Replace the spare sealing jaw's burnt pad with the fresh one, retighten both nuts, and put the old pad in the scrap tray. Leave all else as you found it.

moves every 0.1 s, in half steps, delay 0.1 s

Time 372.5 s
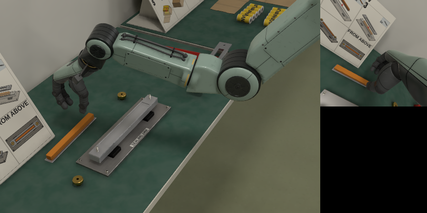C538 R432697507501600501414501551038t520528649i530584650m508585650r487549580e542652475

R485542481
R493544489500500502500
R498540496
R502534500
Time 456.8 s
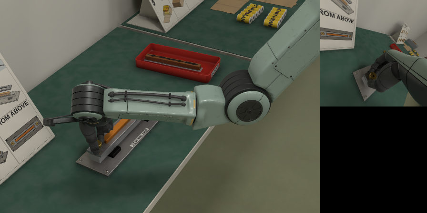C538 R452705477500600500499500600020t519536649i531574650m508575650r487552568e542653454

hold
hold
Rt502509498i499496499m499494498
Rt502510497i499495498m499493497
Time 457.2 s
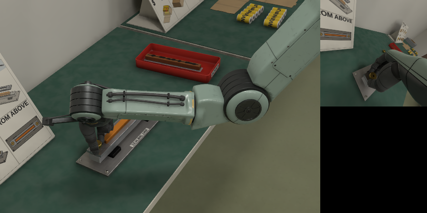C538 R452705477500600500500500600020t520537648i531575650m508575650r487552568e542653454

hold
Rt501509498
R500500500t501508498i499496499m500494498
Rt501507498m500495498
Rt500503499i500498499m500498499
Rt500500499i501500500m500501500
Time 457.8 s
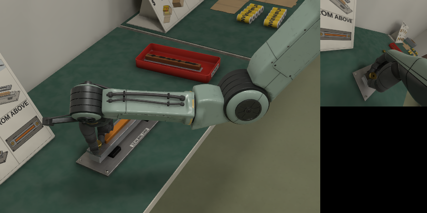C538 R452705477500600500500500600022t520535648i531576650m508576650r487552568e542653454

Rt500499500i500501500
Rm500501500
R500498500t500499500i499501500m500501500
Rt500498500i500502500m500503500
Rt500497500i500504500m500504500
Rm500504500
Ri500502500m500504500
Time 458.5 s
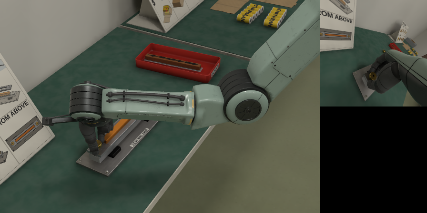C538 R452705477500600500500500600028t519532648i531580650m508579649r487552568e542653454

hold
Rt500498500i500502500m500507501r500498504
R502496502t500497500m500508501r500497507
R502496502500494500500i500502500m500509501r500497508
R502498502500486500500r500499507
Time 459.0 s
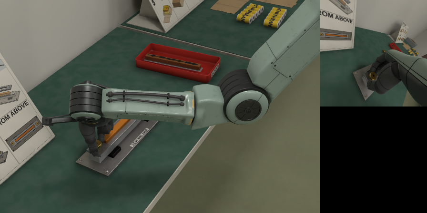C538 R451704476500600500498500600032t519530648i531582650m508581648r487549574e543653454

R502498504500478500500i500501500m501509502r500499505
R502500504500470500500t500499500i500501500
R502504502500460500500i500501500m501505502r500500502
R502504502500452500500t500498500i500501500m500505502
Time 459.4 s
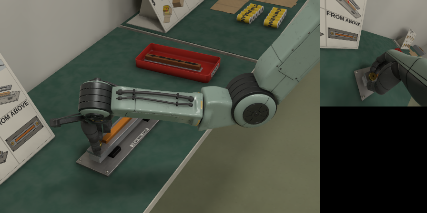C538 R452704477500600500476500597036t519529648i531583650m508585649r487548579e549657455

R502504502500448500500m500505502
R500500500500448500500t500499501m500497500
R500498500500448502500m500495499
R502500502500448502500i500501500m500496499
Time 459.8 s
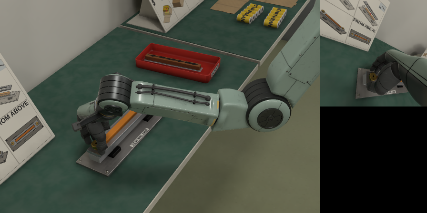C538 R452704477501600500440500580039t519528649i531584650m508587651r487549580e558663458

R502500500500450502500
R500500500498450500500
R500500502498448500500
R500500502500448502500m500499500
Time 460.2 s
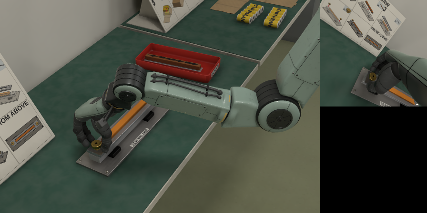C538 R452704477501600500413500550038t519528649i531585650m508585650r487549580e564666462

R502500500500450502500
R500498500498450500500i500499500
R500500502498448500500
R500502502498448500500t500501500
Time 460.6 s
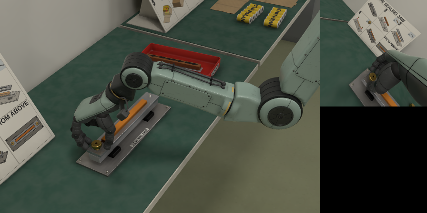C538 R452704477500600501401500513038t519528649i531584650m508584650r487549580e565666465

R500500502498450500500
R500500500500450500500i500499500m500499500
R500502500500454500500
R500500500498462500500
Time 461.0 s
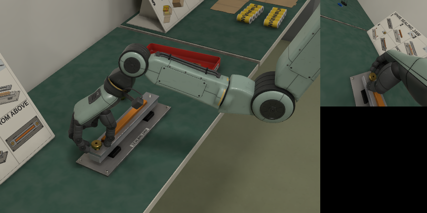C538 R452704477500600501403500475036t519528649i531583650m508584650r487549580e562664470

R500500502498472500500
R500500502500480500500
R500498500500488500500
hold
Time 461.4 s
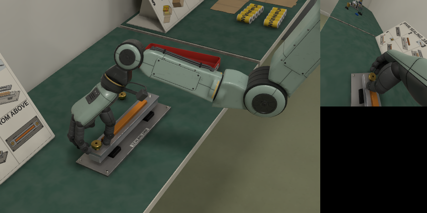C538 R452704477500600500409500459036t519528649i531583650m508583650r487549580e559662472

hold
Rt500502500m500499500
Ri500499500
hold
R502502500t500505500i500496500m500496500
Rt500506500i500493500m500493500
Rt500506500i500490500
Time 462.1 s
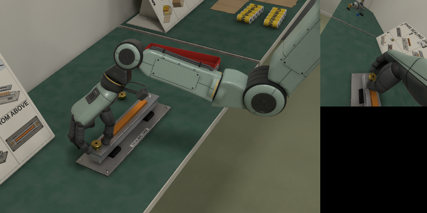C538 R452705477500600500409500459029t519532649i531581650m508581650r487549580e559663472

Rt500505500i500495500m500495500
Rt500502499m500498500
Rt501506498m500498499r500500499
Rt501510497i499497499m500496498r500500497
Rr500500496
R500498500500504500500t501508498
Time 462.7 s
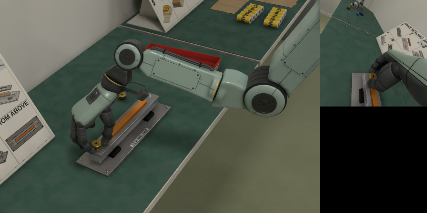C538 R452705477500600500409500459020t519536649i531575650m508576650r487549578e559663472

R500498500500508500500r500500497
R500498500500512500500r500500497
R500498500500516500500r500500497
R500498500500520500500r500501497
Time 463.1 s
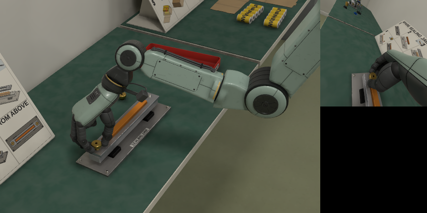C538 R452705477500600500406500466020t519536649i531575650m509576650r487549574e561663471

R500500500500524500500r500501497
R500500500500528500500
R500498498500532500500r500501497
R500500500500532500500
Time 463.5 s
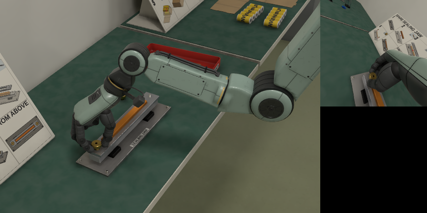C538 R452705477500600500401500485020t519536649i531575650m509576650r487550570e564665468

R500500500502530500500t501509498r500501498
R500500498502530500500t501508498r500501498
R498500500500532500500
R500500500500532500500t501510498i500496499
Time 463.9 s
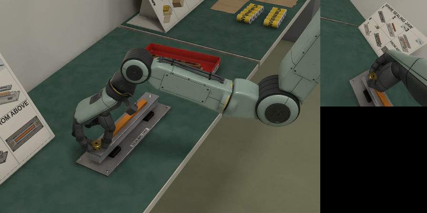C538 R452705477500600500400500509020t519536649i530575650m509576650r487551567e566666466

R500500500500532500500t501511497m499495498
R500500498500530500500t501508498i500497499m499497499
R500498498502530500500i499497499
R500498498502532500500t501509498m500496499
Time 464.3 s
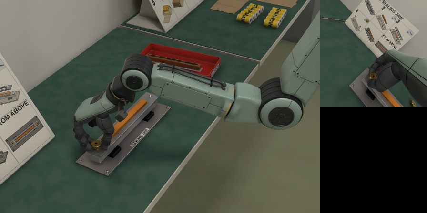C538 R452705477500600500405500533020t519536649i531575650m508576650r487551567e566666463

R500500500500532500500t501510497i499496498m500495498
R500500500500530498500t502511498
R500498500500530498500t502509498i499496499
R498498500500532500500t501507499i499497500m500496499
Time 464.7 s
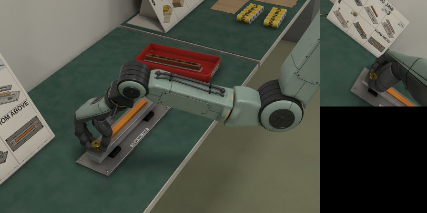C538 R452705477500600500416500554020t519537649i531575649m508576650r487551567e564665461

R500500500502532500500t501507498i499496499
R500500500502530500500t501509498
R500500500500530500500t501508498m500496498
R500500500500532498500
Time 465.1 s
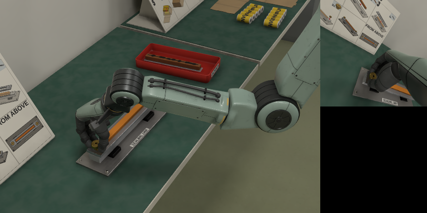C538 R452705477500600500432500573020t519536649i530575650m508576650r487551567e560664459

R500500498500532498500
R500498498500530500500
R500498500500530500500
R500498500500530500500t501509498
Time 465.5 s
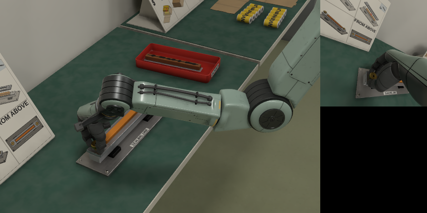C538 R452705477500600500451500587020t519536649i530575650m508576650r487551567e555661457

R500498500500532500500
R500498500500532498500
R500498500500530498500
R500500500500528500500
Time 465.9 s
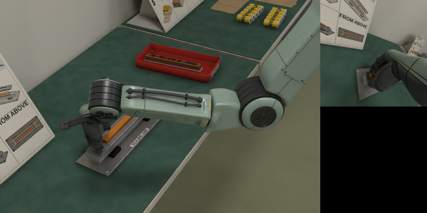C538 R452705477500600500474500596020t519537649i530575650m508576650r487551567e549657455

R500500500500528500500
R500498500500524498500
R500500500500520498500
R500500500500514500500
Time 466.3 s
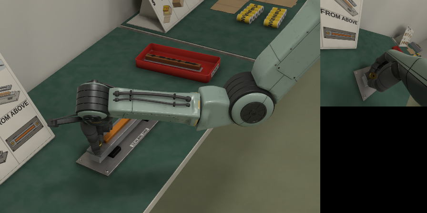C538 R452705477500600500493500600020t519537649i530575650m508576649r487551567e543654454

R500498500500510500500
R500498500500506500500t501507498i500497499
hold
hold
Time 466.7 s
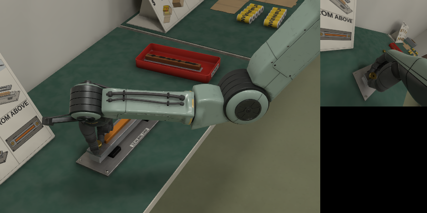C538 R452705477500600500500500600020t519537649i531575649m508576650r487551567e542653454

Rt501504499i500498500m500497499
Rt500501500i500499500m500499500
R500498500t500499500i500501500m500501500
hold
Rt500499500i499501500m500501500
Rt500499500i500502500m500501500
Rt500496500i500504500m500504500
Rt500497500m500505500
Ri500501500m500505500
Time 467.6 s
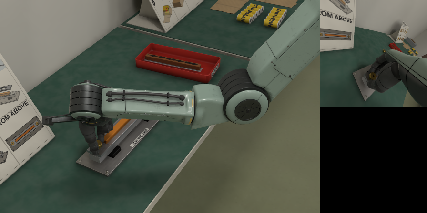C538 R452704477500600500500500600027t518533649i531579650m508579649r487551567e542652454

Rm500505500
Rt500498500i500501500m500506500r500499501
R502498502t501497500i500503500m500507501r500498506
R502496502500498500500m500508502
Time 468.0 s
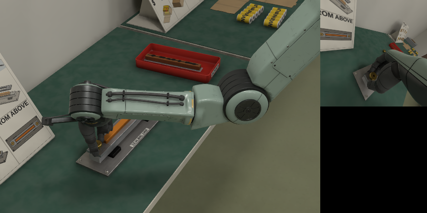C538 R451704476500600500500500600031t518530649i531581650m508581648r487550569e542653454

R502496504500492500500i500502500m500508502r500499507
R504498504502482500500i500502500m500509502r500499507
R504502502500472500500m500507502r500499506
R502502502500464500500t500499500
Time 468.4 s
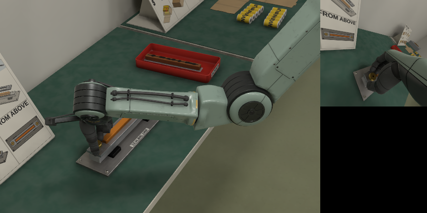C538 R452704477500600500487500599036t519529649i531583650m508585649r487548578e546655454

R502504504500456500500m500506502
R502504502500450500500r500500501
R502504502500448500500m500501501
R500500500500448500500m500495499
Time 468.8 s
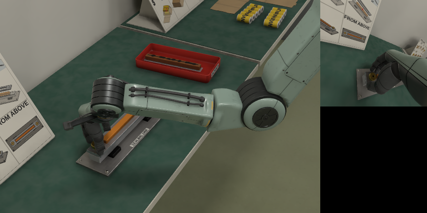C538 R452704477501600500452500588040t519528649i531584650m508590651r487548580e555661457

R500500500500448500500
R500500500500450502500t500499500i500501500
R502502500498450502500
R502500502498448502500
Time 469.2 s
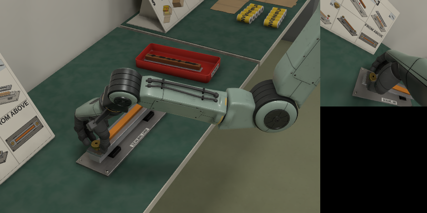C538 R452704477501600500422500563038t519528649i531584650m508585650r487548580e562665460

R500500502500448502500
R502502500500450500500m500499500
R500500500498450500500
R500498500498448500500t501501500
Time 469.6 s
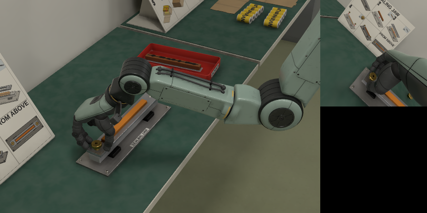C538 R452704477500600501404500528038t519527649i531585650m508585650r487548580e566666464

R500500502498448500500i500499500
R500500502498450502500i500501500
R500500500498450502500t500505499i500498500m500498499r500500499
R500500500500452500500t500501500i500499500m500499500r500501500
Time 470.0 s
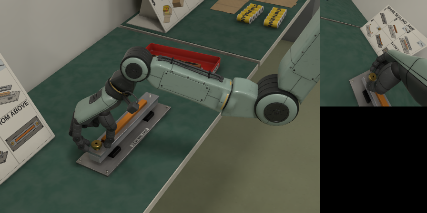C538 R452704477500600500401500488036t520529649i531585650m508584650r487548580e564665468

R500502502500458498500t500503500m500498500r500500499
R500500502498466500500t500498500m500500501r500500501
R500500500498476500500
R500500502500484500500
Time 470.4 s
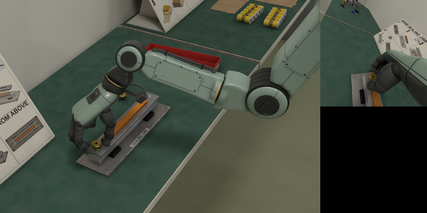C538 R452705477500600500407500462035t520529648i531583650m508583650r487548580e560663471

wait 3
Rt500501500i500499500m500499499
Rt500503500m500497499r500500499
Rt500500501i500500501m500499499
Rt500502500i500497500m500496500
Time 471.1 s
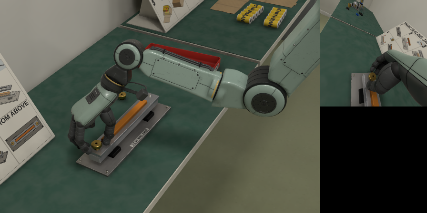C538 R452705477500600500409500460033t520530648i531583650m508581649r487548579e559663472

Rt500505500i500494500m500494500
Rt500509500i500494500m500491501r500500501
Rt500506500i500495500m500496500
Rt500498500i500494500m500496500
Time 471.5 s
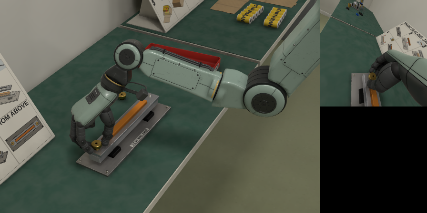C538 R452704477500600500408500460022t520534649i531577650m508575650r487548580e559663472

Rt500502499i500498499m500498499
R500500500500504500500t500507498i499498499m500496498r500500498
R502500500500510500500t501510498i499498499m500496498r500500496
R502500500500514500500
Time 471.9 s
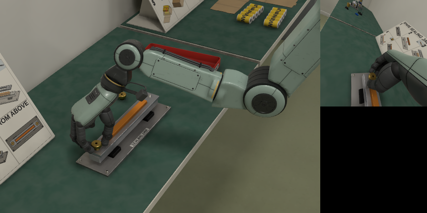C538 R452705477500600500407500463021t519535649i531575650m508574650r487548578e560663471

R500500498500518500500r500500496
R500500498500524500500r500500497
R500500498500526500500t501509498i500497499m500495498r500500497
R500500498500528500500t502510498i499496499r500500497
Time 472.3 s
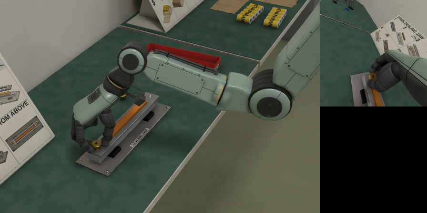C538 R452705477500600500402500479021t519535649i531575650m508575650r487548574e563664469

R500500498500532500500t502511497m500494498r500501497
R500500498500532500500r500501497
R500500498500530500500r500501497
R500500498500532500500r500501497
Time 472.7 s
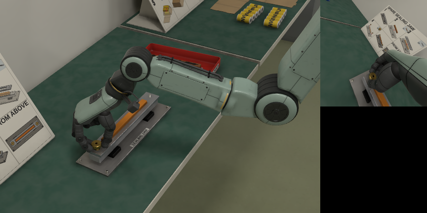C538 R452705477500600499400500503020t519536648i530575650m508575650r487550570e565666467

R500500498502532500500
R500500498502532500500
R498500498500532500500t503511498r500502499
R498500498500530500500
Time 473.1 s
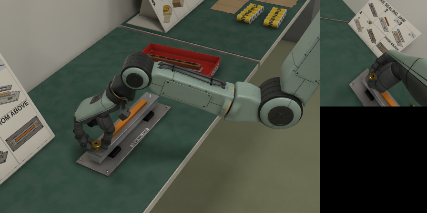C538 R452705477500600500404500527020t519536648i530575650m508575650r487551568e566666464

R498500498500530500500
R498500498500532498500
R498500498500532498500
R498500498502532500500
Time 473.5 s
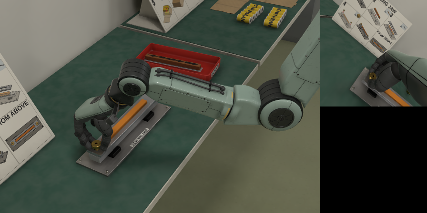C538 R452705477500600500413500549020t519536649i530575650m508575650r487552567e564666462

R500500498502532500500
R500502498500532500500
R498502498500530500500
R498500498500530498500
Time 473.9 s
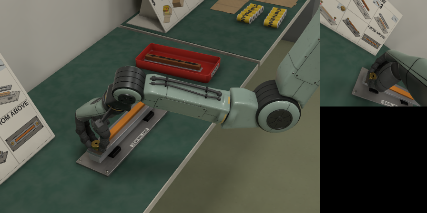C538 R452705477500600500427500569020t519536649i530575650m508575650r487552567e562665460

R498500498500532498500
R498502498500532500500
R498502498500532500500
R500500498500532498500
